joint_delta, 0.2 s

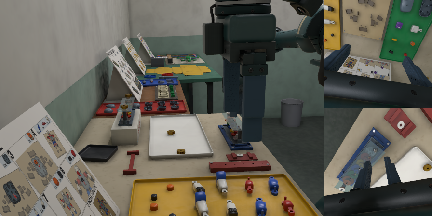R joints 58 79 -63 138 -97 91 -86, 297 -286 119, 0 0 -100, 58 81 0, 28. L joints -25 125 31 97 121 -88 23, 426 376 305, 0 0 -100, 0 100 0, 110. Torso joints 380. Base. Camera 514 790 429, 2 -97 -26, -100 -1 -4

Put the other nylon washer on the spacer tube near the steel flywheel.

R521430473504482525471500 L498498499503498504501500 T503 B500500500
